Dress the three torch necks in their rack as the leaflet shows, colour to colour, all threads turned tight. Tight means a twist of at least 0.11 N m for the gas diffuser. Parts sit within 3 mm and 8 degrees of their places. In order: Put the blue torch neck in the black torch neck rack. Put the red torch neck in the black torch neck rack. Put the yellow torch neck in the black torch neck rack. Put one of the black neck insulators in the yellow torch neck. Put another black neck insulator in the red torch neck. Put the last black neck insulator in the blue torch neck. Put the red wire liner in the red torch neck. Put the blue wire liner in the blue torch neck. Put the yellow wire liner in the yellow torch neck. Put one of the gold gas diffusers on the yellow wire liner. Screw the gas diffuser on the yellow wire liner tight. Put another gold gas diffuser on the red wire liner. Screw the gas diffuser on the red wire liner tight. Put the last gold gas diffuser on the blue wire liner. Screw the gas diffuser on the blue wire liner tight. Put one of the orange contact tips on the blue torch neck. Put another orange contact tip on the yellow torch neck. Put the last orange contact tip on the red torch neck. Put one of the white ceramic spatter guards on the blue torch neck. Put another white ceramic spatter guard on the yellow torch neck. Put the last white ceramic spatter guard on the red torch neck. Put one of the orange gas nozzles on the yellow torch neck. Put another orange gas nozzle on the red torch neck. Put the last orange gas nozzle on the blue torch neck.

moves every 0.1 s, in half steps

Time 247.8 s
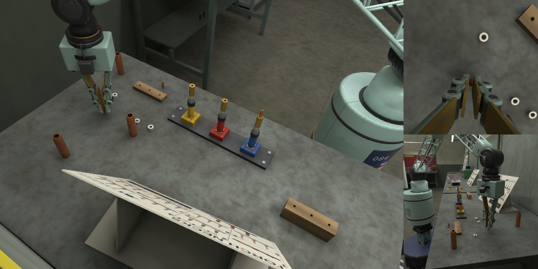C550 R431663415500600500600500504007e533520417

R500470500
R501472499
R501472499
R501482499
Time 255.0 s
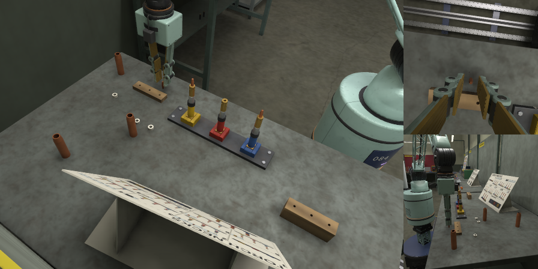C550 R475663451500600500584500446028e557493438

R500530500
R500516500
hold
hold
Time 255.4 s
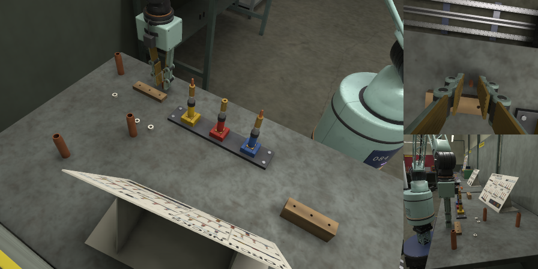C550 R475666451500600500584500446028e555495439

R500500500499500501471
hold
hold
hold
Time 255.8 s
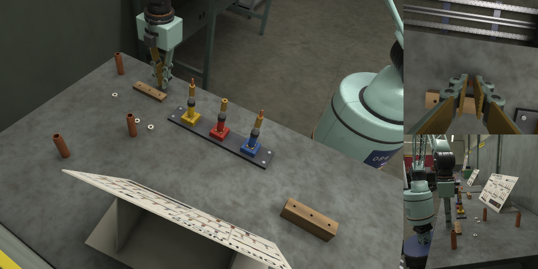C550 R475666451500600499584500446008e555495439

hold
hold
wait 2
R500488500
R500476500
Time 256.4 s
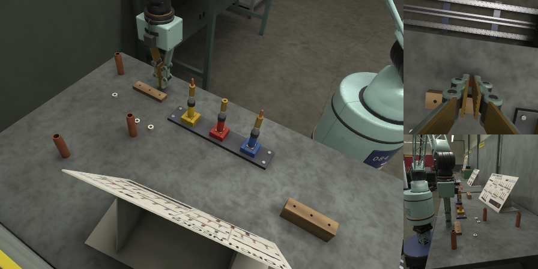C550 R475665451500600499584500446007e555495439

R500468500
R499472499
R500472500
R500472500
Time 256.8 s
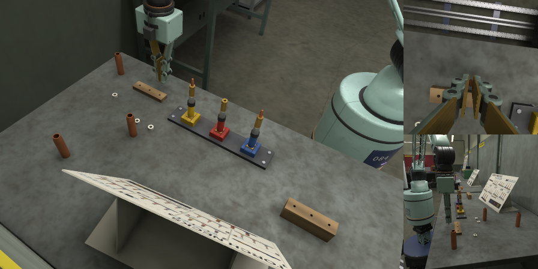C550 R475659451500600499584500446007e559492439

R501482501
R500494500
hold
hold
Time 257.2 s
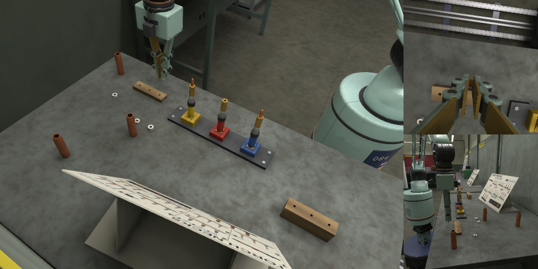C550 R475657451500600499584500446007e560491438

R518476478
R537452457
R550428439
R554426434
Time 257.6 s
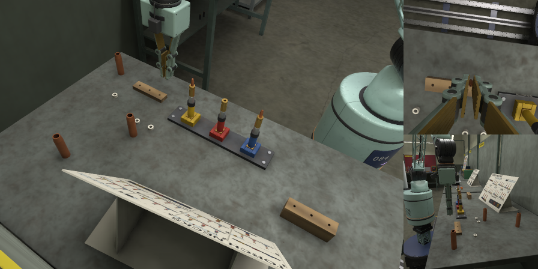C550 R481649444498600500584502446007e568483434

R559426431
R562424431
R561422433
R558420433
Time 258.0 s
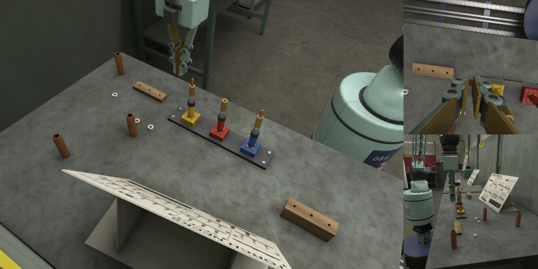C550 R493633430498600501584502446007e584471425

R558428430
R564442427
R570466422
R576486417
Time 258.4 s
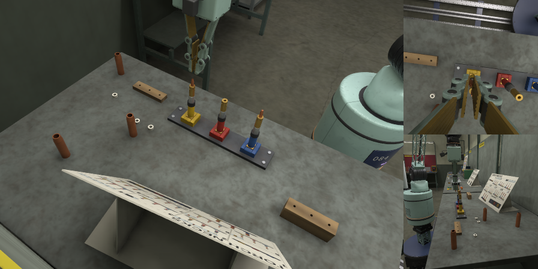C550 R506621415498600501584502446007e600463418

R579506414
R577516418
R565520432
R551520449
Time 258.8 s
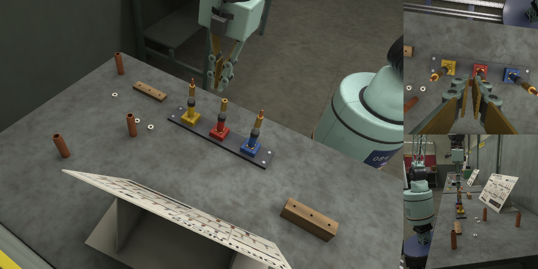C550 R521623399498600501584502446007e609459412

R529514472
R512508489
hold
hold
